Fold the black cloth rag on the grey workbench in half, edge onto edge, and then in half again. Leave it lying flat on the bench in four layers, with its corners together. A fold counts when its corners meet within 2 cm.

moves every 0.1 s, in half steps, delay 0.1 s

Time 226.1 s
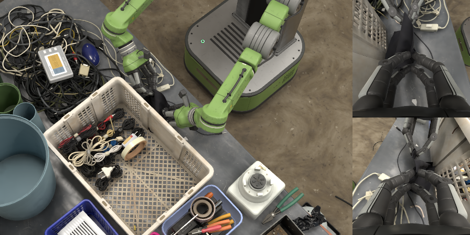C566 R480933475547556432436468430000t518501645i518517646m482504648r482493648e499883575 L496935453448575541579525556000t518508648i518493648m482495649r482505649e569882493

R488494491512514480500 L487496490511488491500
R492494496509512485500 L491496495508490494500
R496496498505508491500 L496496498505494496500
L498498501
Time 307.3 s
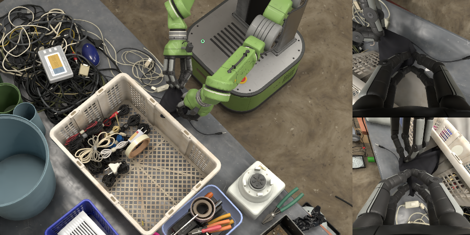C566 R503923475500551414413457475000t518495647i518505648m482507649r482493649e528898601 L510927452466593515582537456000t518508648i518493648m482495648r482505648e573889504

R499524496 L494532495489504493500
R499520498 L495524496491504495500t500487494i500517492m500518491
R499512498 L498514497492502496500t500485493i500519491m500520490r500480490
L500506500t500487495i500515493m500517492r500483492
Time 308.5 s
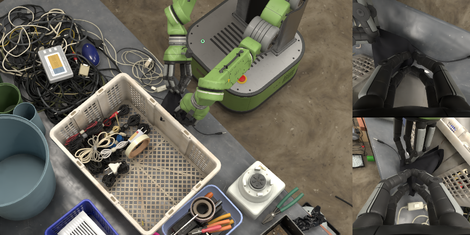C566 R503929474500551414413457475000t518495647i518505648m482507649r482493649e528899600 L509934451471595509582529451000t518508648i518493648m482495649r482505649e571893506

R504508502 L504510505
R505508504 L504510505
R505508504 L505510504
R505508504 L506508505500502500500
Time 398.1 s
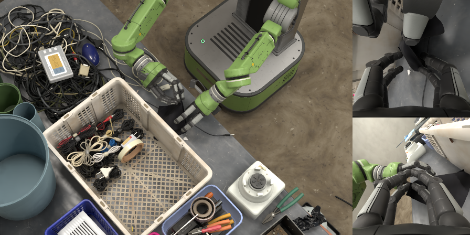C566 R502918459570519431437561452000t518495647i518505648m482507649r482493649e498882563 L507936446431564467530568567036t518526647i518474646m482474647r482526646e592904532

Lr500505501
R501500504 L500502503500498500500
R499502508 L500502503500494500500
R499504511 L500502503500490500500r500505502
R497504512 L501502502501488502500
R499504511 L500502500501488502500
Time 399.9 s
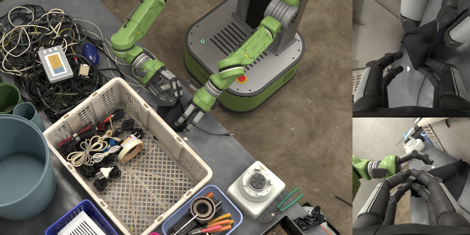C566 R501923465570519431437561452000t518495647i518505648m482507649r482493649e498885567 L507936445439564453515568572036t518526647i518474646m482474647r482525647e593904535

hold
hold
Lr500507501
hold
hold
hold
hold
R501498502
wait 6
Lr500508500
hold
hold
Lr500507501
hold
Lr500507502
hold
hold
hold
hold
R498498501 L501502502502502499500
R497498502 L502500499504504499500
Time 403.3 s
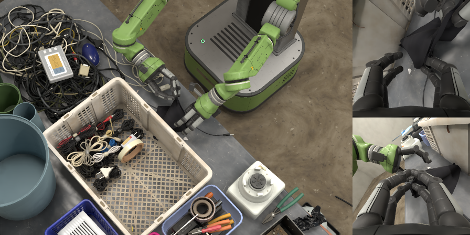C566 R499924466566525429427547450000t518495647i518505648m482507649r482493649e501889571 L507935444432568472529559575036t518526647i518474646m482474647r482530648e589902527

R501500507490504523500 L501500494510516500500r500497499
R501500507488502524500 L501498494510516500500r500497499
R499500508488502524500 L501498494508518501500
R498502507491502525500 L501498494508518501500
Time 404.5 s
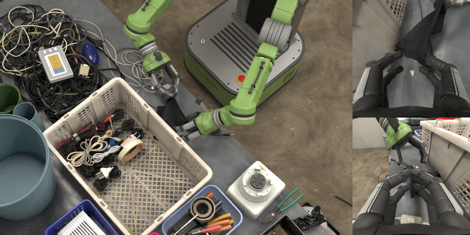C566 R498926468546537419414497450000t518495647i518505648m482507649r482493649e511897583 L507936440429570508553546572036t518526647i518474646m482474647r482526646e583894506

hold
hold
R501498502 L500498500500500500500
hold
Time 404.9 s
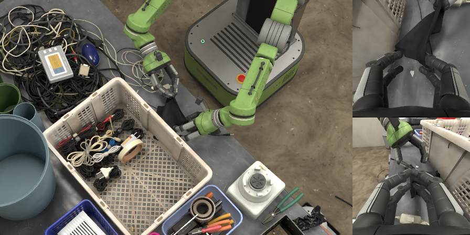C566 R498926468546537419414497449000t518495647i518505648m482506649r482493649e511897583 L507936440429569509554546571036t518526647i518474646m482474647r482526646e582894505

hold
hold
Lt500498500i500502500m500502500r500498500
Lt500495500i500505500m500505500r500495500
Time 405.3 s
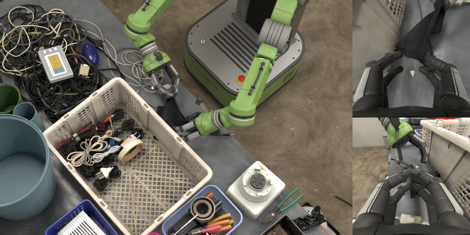C566 R498926468546537419414497449000t518495647i518505648m482506649r482493649e511897583 L507936440429569509554545571036t518526647i518474646m482474647r482526646e582894505

Lt500495500
Lt500495500i500505500m500505500r500495500
Lt500495500i500505500m500505500r500495500
Lt500495500i500505500m500505500r500495500
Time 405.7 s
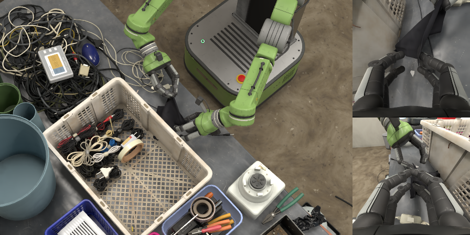C566 R498926468546537419414497449000t518495647i518505648m482506649r482493650e511897583 L507936440429570509554545571026t518521647i518479646m482478647r482522646e582894505

Lt500495500i500505500m500505500r500495500
Lt500495500i500505500m500505500r500495500
Lt500495500i500505500m500505500r500495500
Lt500495500i500505500m500505500r500495500
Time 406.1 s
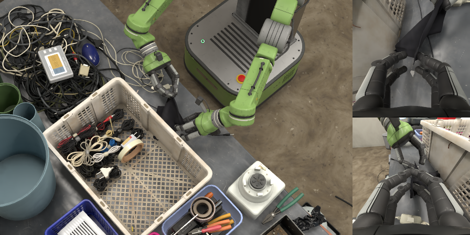C566 R498926468546537419414497449000t518495647i518505648m482505648r482493650e511897583 L507936440429570509554545571014t518515647i518484647m482484647r482516646e582894505

Lt500495500i500505500m500505500r500495500
Lt500495500i500505500m500505500r500495500
Lt500495500i500505500m500505500r500495500
Lt500495500i500505500m500505500r500495500
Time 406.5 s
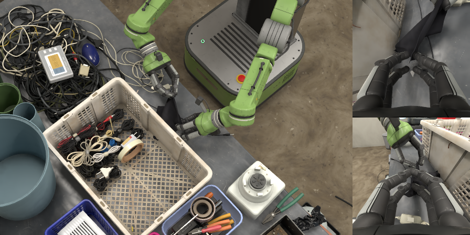C566 R498926468546537419414497449000t518495647i518505648m482505648r482493649e511897583 L507936440429570509554545571003t518508647i518490647m482490647r482511647e582894505

Lt500495500i500505500m500505500r500495500
L501498504t500494499i500507499m500505500r500495500
L502500506t500493499i500508499m500506500r500494500
L504502505t500497498i500503498m500507499r500493499
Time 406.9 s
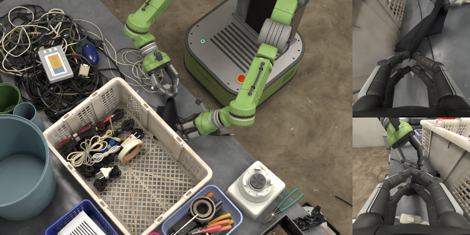C566 R498926468546537419414497449000t518495647i518505648m482505648r482493650e511897583 L507936440429570509554545571000t518506648i518491648m482493647r482507647e582894505

L504502505t500491496i500512495m500510496r500491496
L505500506t500485493i500520491m500518491r500482491
L503500508t500480491i500526487m500524486r500476486
hold
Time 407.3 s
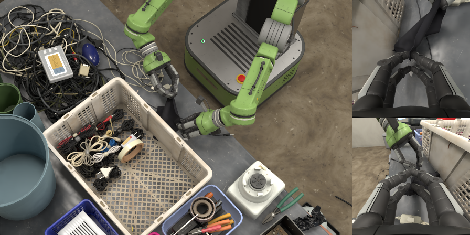C566 R498926468546537419414497449000t518495647i518505648m482505648r482493650e511897583 L508936441429569509554545571000t519506648i518491648m482495648r482506648e583894506

hold
L501498502i500527486
hold
hold
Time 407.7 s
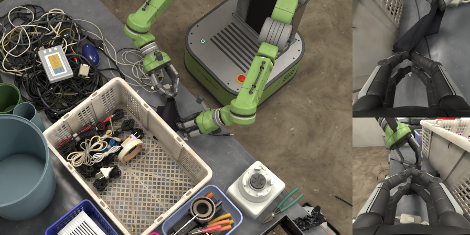C566 R498926469546537419414496450000t518495647i518505648m482505648r482492650e512897583 L508937441429570509554545571000t519505648i518491649m482495648r482505648e583895506

hold
hold
hold
hold
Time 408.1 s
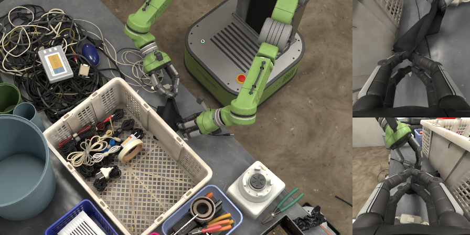C566 R498926468546537419414497450000t518495647i518505648m482505648r482492650e511897583 L508937441429570509554545571000t519505648i518491649m482495648r482505648e583895506

hold
hold
hold
Rr500529484
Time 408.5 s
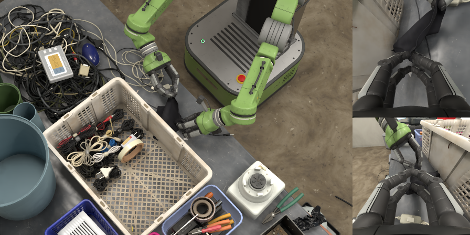C566 R498926468546537419414497449000t518495647i518505648m482504648r482492650e511897583 L508937441429570509554545571000t519505648i518491649m482495648r482505648e583895506

hold
hold
hold
hold
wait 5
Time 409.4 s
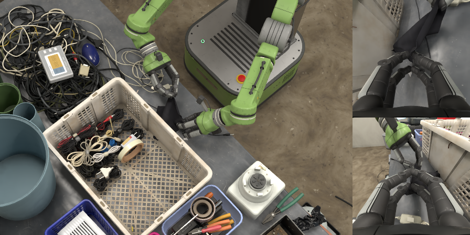C566 R498926468546537419414497449000t518495647i518505648m482504648r482492650e511897583 L508937441429570509554545571000t519505648i518491649m482495648r482505648e583895506

hold
hold
hold
hold
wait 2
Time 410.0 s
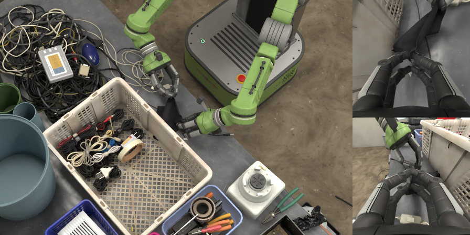C566 R498926468546537419414497449000t518495647i518505648m482504648r482492650e511897583 L508937441429570509554545571000t519505648i518491649m482495648r482505648e583895506

hold
hold
hold
hold
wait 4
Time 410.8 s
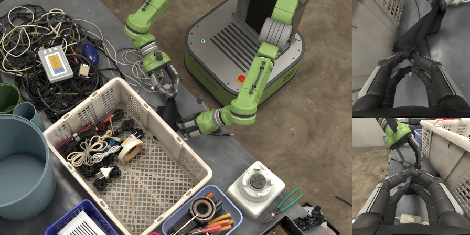C566 R498926468546537419414497449000t518495647i518505648m482504648r482492650e511897583 L508937441429570509554545571000t519505648i518491649m482495648r482505648e583895506

hold
hold
hold
hold
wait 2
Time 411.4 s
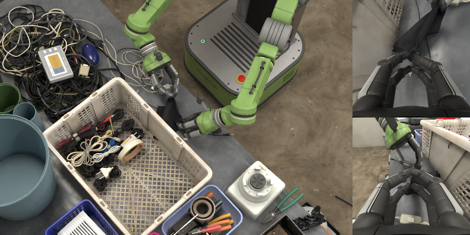C566 R498926468546537419414497449000t518495647i518505648m482504648r482492650e511897583 L508937441429570509554545571000t519505648i518491649m482495648r482505648e583895506

hold
hold
hold
hold
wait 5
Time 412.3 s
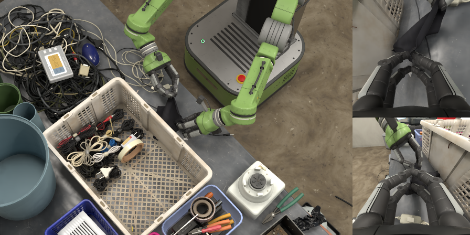C566 R498926468546537419414497449000t518495647i518505648m482504648r482492650e511897583 L508937441429570509554545571000t519505648i518491649m482495648r482505648e583895506

hold
hold
hold
hold
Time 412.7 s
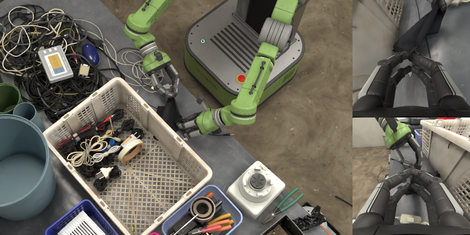C566 R498926468546537419414497449000t518495647i518505648m482504648r482492650e511897583 L508937441429570509554545571000t519505648i518491649m482495648r482505648e583895506

hold
hold
hold
hold
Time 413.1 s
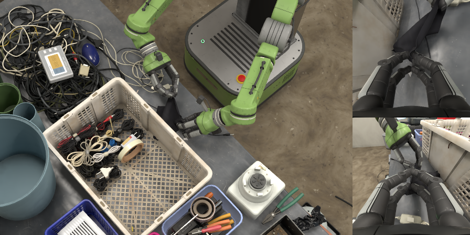C566 R498926468546537419414497449000t518495647i518505648m482504648r482492650e511897583 L508937441429570509554545571000t519505648i518491649m482495648r482505648e583895506

hold
hold
hold
hold
hold
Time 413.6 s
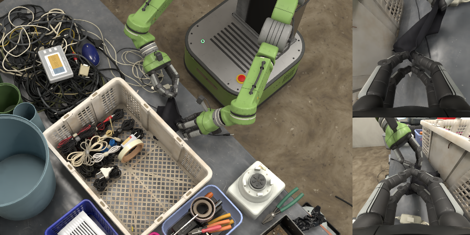C566 R498926468546537419414497449000t518495647i518505648m482504648r482492650e511897583 L508937441429570509554545571000t519505648i518491649m482495648r482505648e583895506

hold
hold
hold
hold
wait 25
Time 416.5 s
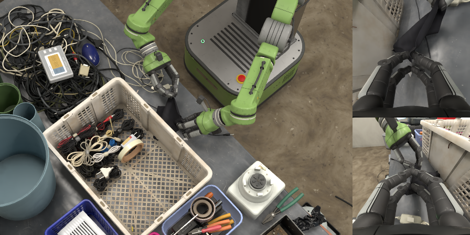C566 R498926468546537419414497449000t518495647i518505648m482504648r482492650e511897583 L508937441429570509554545571000t519505648i518491649m482495648r482505648e583895506

hold
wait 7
R500494500498502504500 L498496501
R498490497496502511500 L497492502498500501500
R495484494495502519500 L497484502495500504500
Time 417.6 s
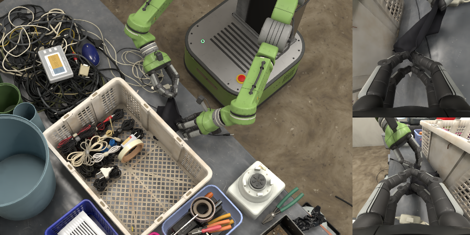C566 R498925468545537419413495450000t518495647i518505648m482504648r482492650e512897583 L508936441429569509554545571000t519505649i518491648m482495648r482505648e583895506

R492478493494502525500 L495480504495500506500
R491474492492504529500 L494476502493502508500
R490474490493504531500 L495478504492502506500
R491474489492504532500 L494476502492500506500
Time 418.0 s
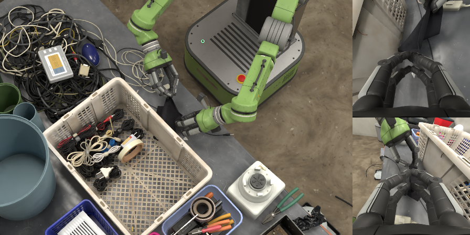C566 R496921466536541416415477452000t518495647i518505648m482504648r482492650e513897584 L507933441426567507552551569000t519505648i518491648m482495648r482505648e584895508

R491474489490504530500 L494478502493500508500
R490474490492504529500 L494478502493502508500
R487472487493504531500 L492478503495502506500
R485472487493504531500 L490476503493500508500
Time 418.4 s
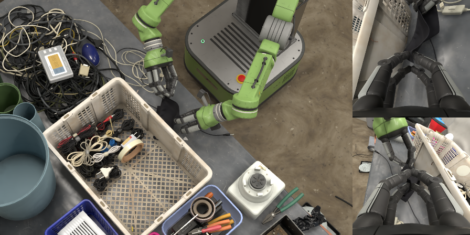C566 R493916463525543413421457456000t518495647i518505648m482504648r482492650e515897584 L505928441423563504550556566000t519505648i518491649m482495648r482505648e584895509

R480474488492502529500 L488474504492500506500
R476474488492502529500 L487472503492502506500
R475474487492504529500 L487472503492502506500t499482490
R475472487492504529500 L487474503492500509500
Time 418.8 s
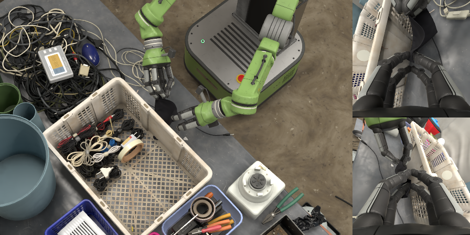C566 R489911460514543411432439460000t518495647i518505648m482504648r482492650e516897583 L503923441420560502548562563000t519505648i518491649m482495648r482505648e584895510

R477474487492504526500 L487476503493500508500
R481482492495504519500 L490480503495500506500
R488486494495502514500 L491484502495500504500
hold
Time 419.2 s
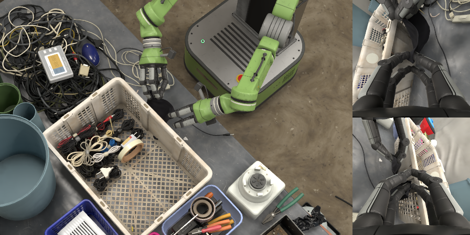C566 R484907457505540409442427464000t518495647i518505648m482504648r482492650e516896581 L500919441417556499544567560000t519505648i518491648m482495648r482505648e584896511

R498496501500500503500 L500496503
hold
hold
hold
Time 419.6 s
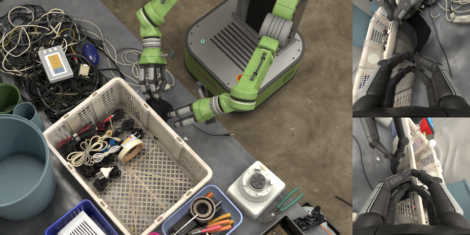C566 R483906457504540409444425465000t518495647i518505648m482504648r482492650e515896581 L500918442417556499544567559000t519504648i518491648m482495648r482505648e584896511

hold
hold
hold
hold
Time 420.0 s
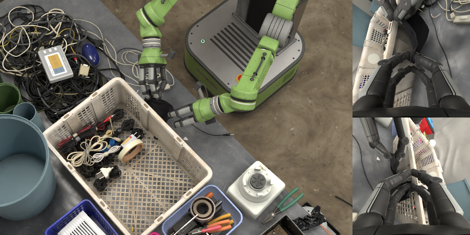C566 R483906457504540409444425465000t518495647i518505648m482504648r482492650e515896581 L500918442417556499544567559000t519504648i518492648m482495648r482505648e584896511

hold
hold
hold
hold
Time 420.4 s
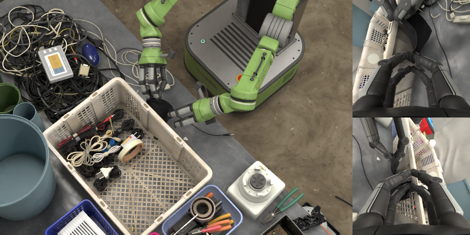C566 R483906457504540409444425465000t518495647i518505648m482504648r482492650e515896581 L500918442417556499544567559000t519504648i518492648m482495648r482505648e584896511

hold
hold
hold
hold
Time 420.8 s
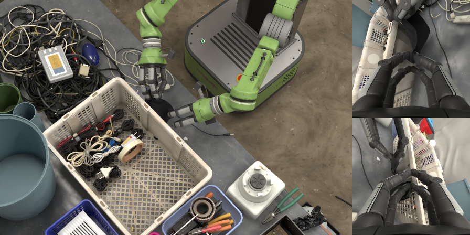C566 R483906457504540409444425465000t518495647i518505648m482504648r482492650e515896581 L500918442417556499544567559000t519504648i518492648m482495648r482505648e584896511

hold
hold
hold
hold
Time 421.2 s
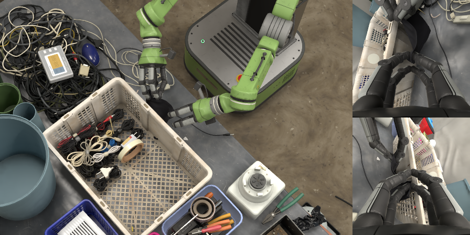C566 R483906457504540409444425465000t518495647i518505648m482504648r482492650e515896581 L500918442417556499544567559000t519504648i518492648m482495648r482505648e584896511

hold
hold
hold
hold
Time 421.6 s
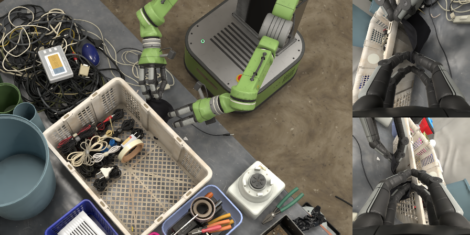C566 R483906457504540409444425465000t518495647i518505648m482504648r482492650e515896581 L500918442417556499544567559000t519504648i518492648m482495648r482505648e584896511

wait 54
R499500506 L500500503
R498504507 L498502504
R496508511 L496504508
R495510514 L496506511
R499514516500502497500 L500508510502502499500
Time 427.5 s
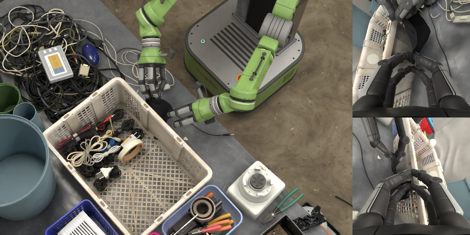C566 R483908458504540409444425465000t518495647i518505648m482504648r482492650e516897582 L499919442417556499544567559000t519504648i518492648m482495648r482505648e584896512

R505518514502504493500 L504510505503504498500
R515522509504506489500 L510512500505506494500
R522522508506508488500 L515514496507506492500
R525526509507510487500 L515514493508506491500
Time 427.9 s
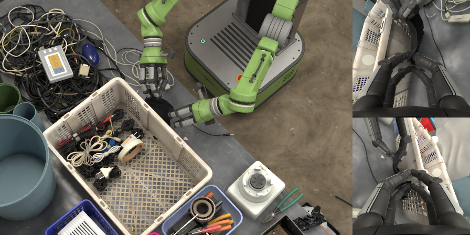C566 R484912460503542409438429465000t518495647i518505648m482504648r482492650e517898584 L500922443419558503548564560000t518505648i518492648m482495648r482505648e584896511

R527524509507510487500 L515516493508508491500
R529528508508510484500 L514516495507508489500i500525487
R530528510508510484500 L513518497507508489500
R530530510506510485500 L513520497508508491500
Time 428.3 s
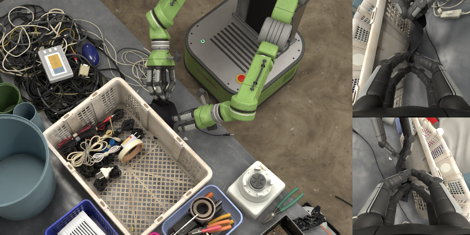C566 R490918462502547412429438466000t518495647i518505648m482504648r482492650e520899586 L503926441423563511555557561000t518505648i518492648m482495648r482505648e583893506

R530528510506508485500 L512520496508508491500
R530528510507508487500 L513520497508506491500
R530528510507508487500 L514520499507506489500
R530528512506508488500 L517520499505506491500
